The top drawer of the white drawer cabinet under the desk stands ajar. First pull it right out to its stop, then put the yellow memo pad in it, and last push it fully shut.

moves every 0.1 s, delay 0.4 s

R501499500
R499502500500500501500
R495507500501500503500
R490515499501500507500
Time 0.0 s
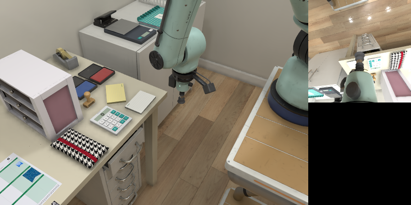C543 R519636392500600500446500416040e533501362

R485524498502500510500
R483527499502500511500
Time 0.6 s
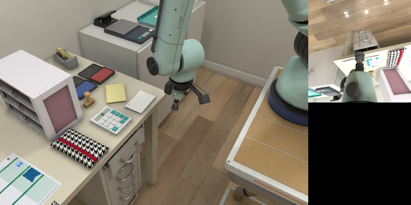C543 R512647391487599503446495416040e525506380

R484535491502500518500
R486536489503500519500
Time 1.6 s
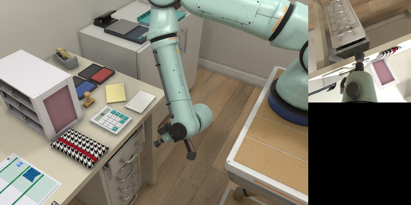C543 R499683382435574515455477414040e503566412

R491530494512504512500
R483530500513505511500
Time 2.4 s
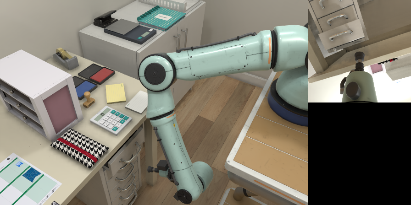C543 R489710377416535542452491413040e502610389

R473518512506502505500
R482512508504501503500
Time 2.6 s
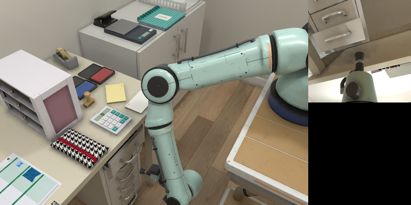C543 R481717380416525548450495414040e504618385

R490506505502500502500
hold
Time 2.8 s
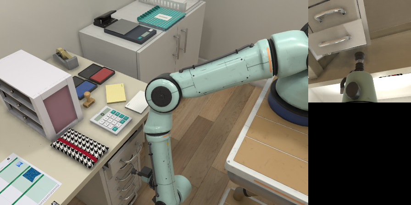C543 R473722383416517552447498415040e507624384

R500500500
hold
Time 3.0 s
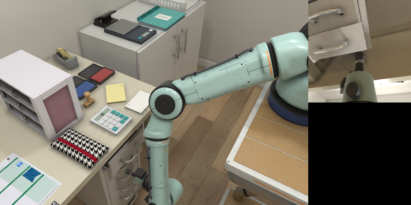C543 R468725385416513553446500416040e509628383

hold
hold
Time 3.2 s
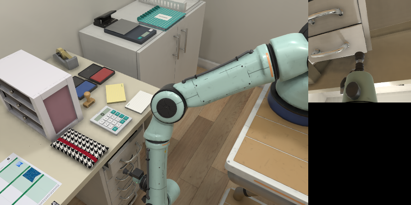C543 R467726386416512553447500415040e510629382

hold
R501497499
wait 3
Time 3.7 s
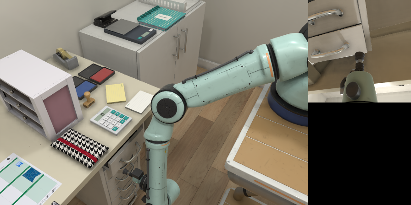C543 R467726386416512553447500415040e510629382

R498499503500500500460
R493498507
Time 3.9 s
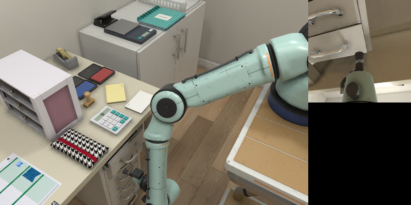C543 R467725385416512553447500415040e510629383

R486497513
R482497516
R483497514
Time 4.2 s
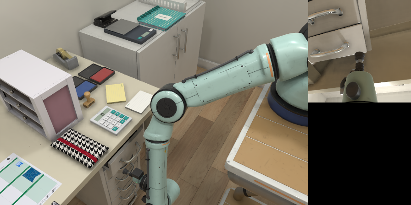C543 R467725386416512553447500415040e510629383

R487498511
R491498507
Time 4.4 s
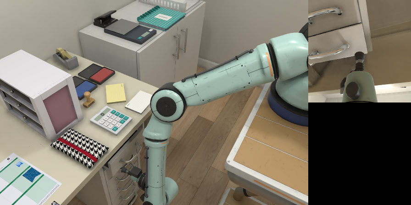C543 R465725388416512553447500415000e510629383

R494498504
R496499502
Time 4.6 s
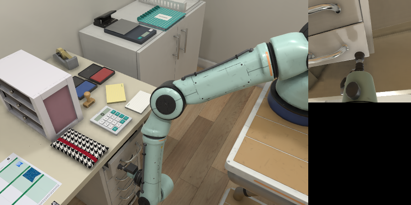C543 R460725392416512553447500415000e509628385

hold
hold
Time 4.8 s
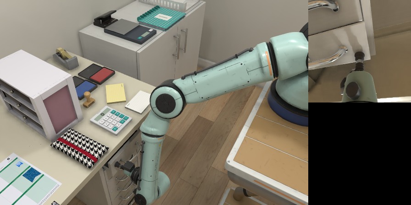C543 R458725393416512553447500415000e509628386

R500497500
R501497500
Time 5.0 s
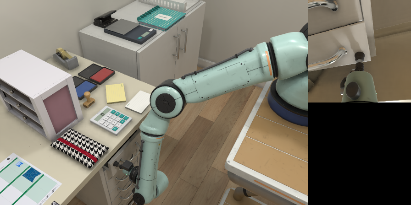C543 R456725394416512553447500415000e510628386

R506497497
R513497492
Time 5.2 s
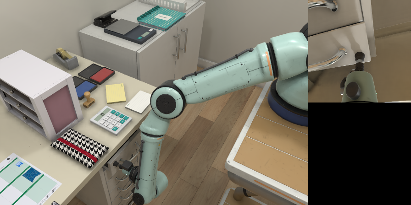C543 R456725394416512553447500415000e510628386

R525498484
R534498478
R540499474499500499500
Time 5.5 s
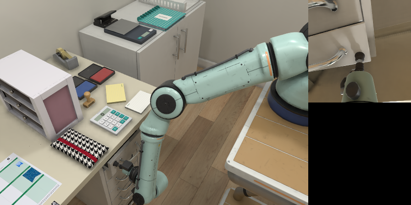C543 R456725394416512553447500415000e510628386

R542499472499500498500
R543499472498500497500e499500478
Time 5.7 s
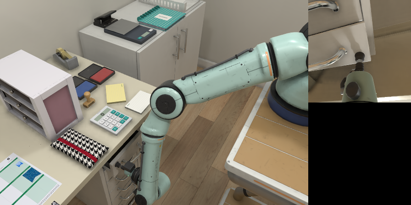C543 R461725391416512553447500415000e509628385

R542500472498500496500e498497464
R541500473498500496500e500497455
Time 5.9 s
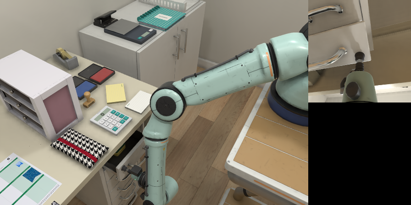C543 R470725385416512553447499415000e509628382

R542500473498500496500e503497451
R542499472498500496500e506498449
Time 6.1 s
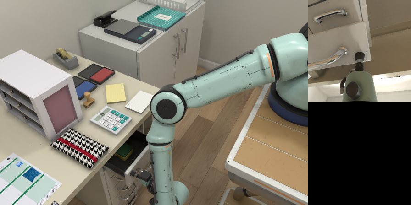C543 R480725379416514553447499416000e509629378

R542499473498500496500e510499449
R537499476498500497500e512499453
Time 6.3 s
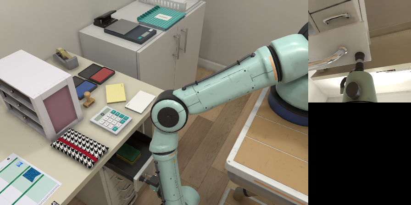C543 R486725375417516553446500416000e509628373

R530499480498500497500e512499460
R522499486e510499471
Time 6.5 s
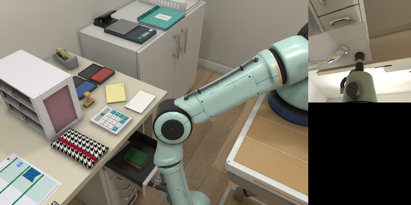C543 R495725369417519553446500416000e510628363

R515499490e508499481
R512499493e506500486
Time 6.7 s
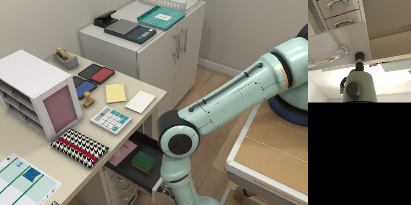C543 R506725363418522552446500416000e514628347

R510499494e505499488
Re503499492
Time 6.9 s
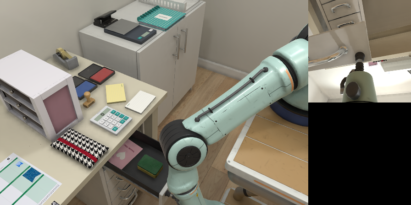C543 R511725360418523552446499416000e516628340

hold
hold
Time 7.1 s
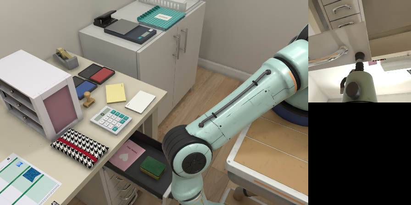C543 R513725358418523552446500416000e518628337

R506500497500500499530
hold
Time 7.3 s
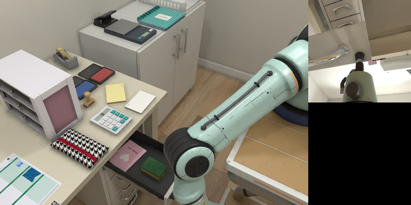C543 R513725358418523552447500415000e518628336

hold
hold
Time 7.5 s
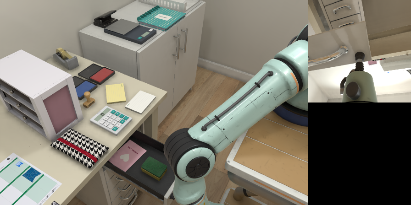C543 R513725358418523552446500416000e519628336

R502499498
hold
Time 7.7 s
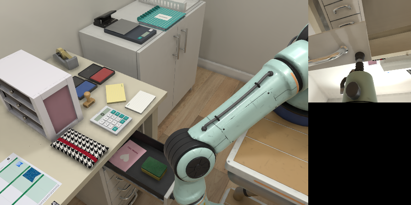C543 R513725358418523552447500415000e519628336

R502497499499500500500e500497496
R506494496498499499500e501494491
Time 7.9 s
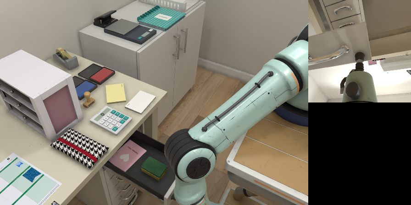C543 R515725357418524552447500415040e519628335

R508488496496498498500e497487492
R508480499492495497500
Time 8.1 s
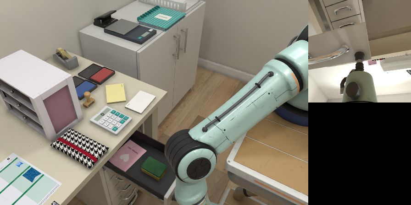C543 R515725357418524552447500416040e519628335

R506473503488493496500
R504469506486493495500
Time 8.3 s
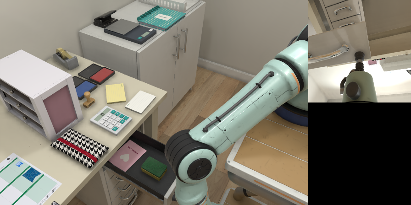C543 R516724356418525551447499415040e519627333

R501466509486492493500
R499464511487492492500
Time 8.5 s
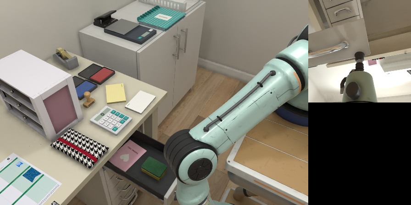C543 R517721356417529548449497414040e519625332

R497463515488493490500
R494461520489493489500
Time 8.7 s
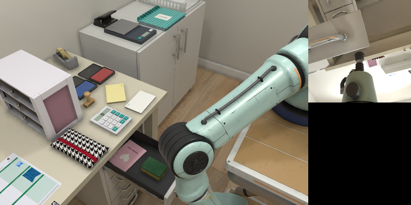C543 R518713357416538538455488412040e513615332

R489460525492494488500
R486461530495494487500
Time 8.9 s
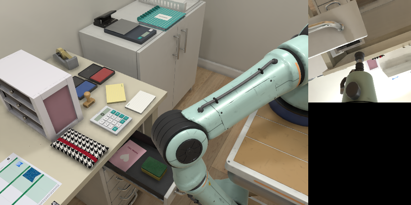C543 R518707359416545531458483411040e511610333

R484462533497495487500
R482463534499496486500
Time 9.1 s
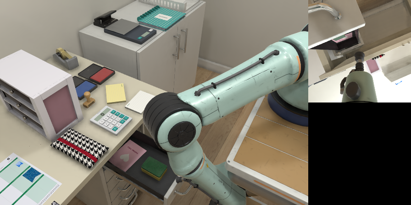C543 R517697364420557519462478410040e505593338

R481464535501496486500
R481466536502496487500
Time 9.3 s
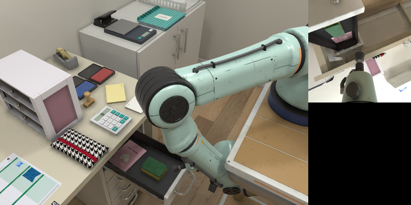C543 R513688370425565513464478409040e502579343

R480469537503496487500
R479473539504495486500
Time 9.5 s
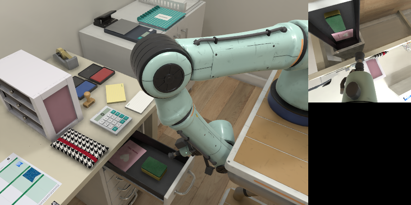C543 R509680378432573510465481408040e501564350

R477478541505494486500
R475483542505493487500
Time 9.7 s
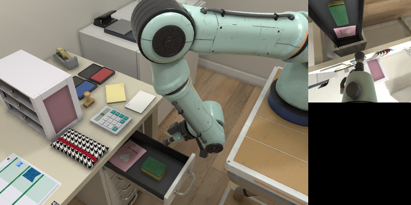C543 R505673386440579510466486407040e502549357

R474488543504492489500e508481526
R474494544503491490500
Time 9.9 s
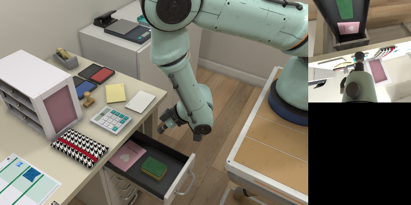C543 R500667394448585510469492405040e506538362

R473499544502490491500
R473501545501490492500
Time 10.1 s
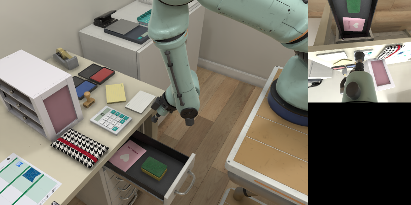C543 R494663404456589511474499404040e508531368

R473502544500490493500
R473503544498489493500
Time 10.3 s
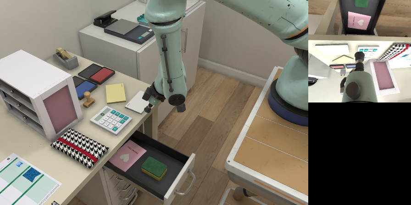C543 R488662413462592510481503402040e509528375

R473503543498488493500
R473503544498488493500
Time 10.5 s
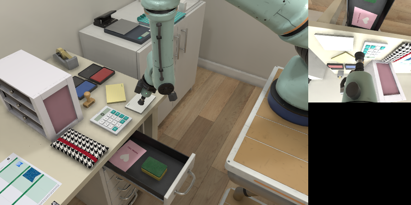C543 R481663423468594508489505401040e510528387

R474503542498489493500
R476501541498490494500
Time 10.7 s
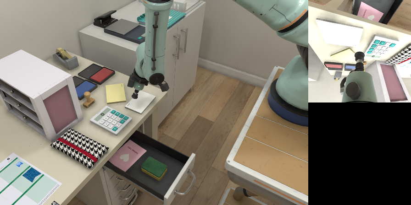C543 R477663430472596506495505400040e511528393

R481500532498492496500
R488500520499495497500
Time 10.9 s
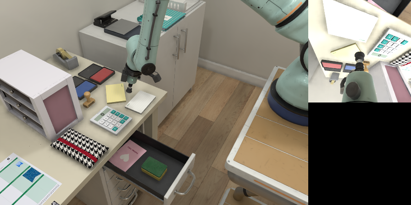C543 R469665442478598501507503400040e519532422

R494500509
R498499503500499500500
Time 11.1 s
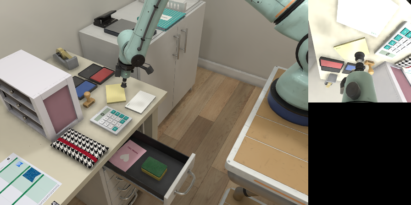C543 R463665452483599499515501401040e527540439

hold
hold
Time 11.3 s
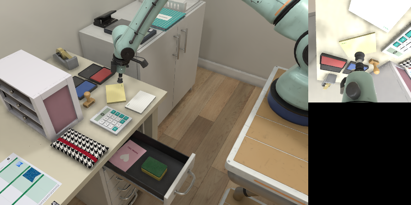C543 R460665457486599497519500402040e530546445

R501499499
R501502498500500500460
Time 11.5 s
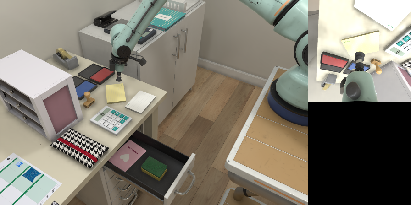C543 R459665458486599497519500402040e530546446

R501508498
R501517497
R501526496
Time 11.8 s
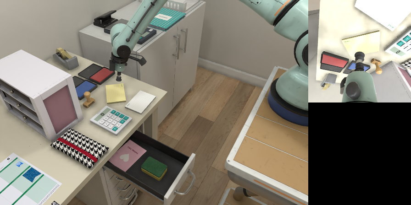C543 R459665458486599497520500402040e530547446

R501527496
R502522497
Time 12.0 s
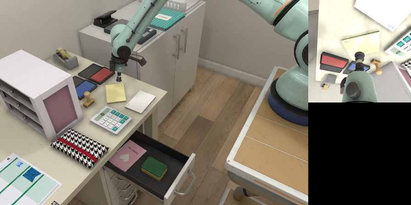C543 R459667458486599497520500402000e529548446

R501515498
R500510499
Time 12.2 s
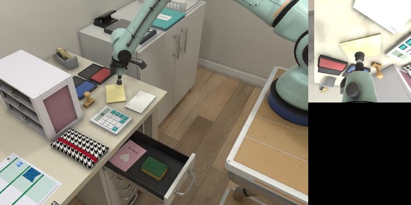C543 R459673457486599497520500402000e527552445

R501506500
hold
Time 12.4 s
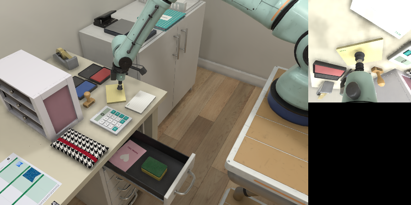C543 R460677457486599497519500402000e526554445

hold
R501496500500500499500
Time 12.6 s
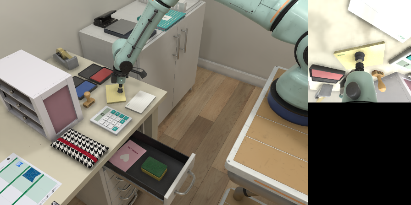C543 R459681456486599497520500402000e525557445

R501489500
R501477500501500498500
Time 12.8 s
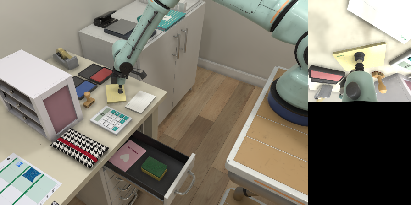C543 R459681456486599497520500402000e525558445

R501470499501500496500
R500474499501500496500
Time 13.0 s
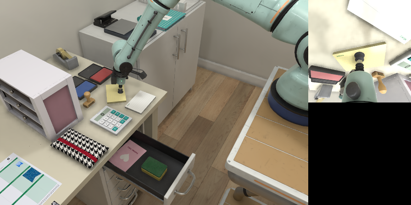C543 R460681456487599497520500402000e525558445

R500483499
R500491499500500499500
